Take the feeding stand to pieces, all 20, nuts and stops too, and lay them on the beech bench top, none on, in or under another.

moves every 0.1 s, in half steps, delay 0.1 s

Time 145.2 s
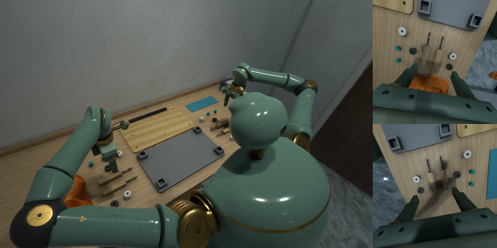C541 R571651454501600501441500581080e641600432 L438652357500600501558501419080e436600285

hold
hold
hold
R500498500
hold
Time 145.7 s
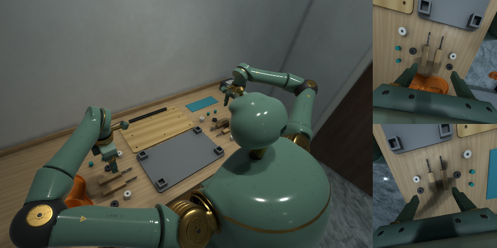C541 R571651454501600501441500581080e641600432 L438652357500600501558500419080e436600285

done
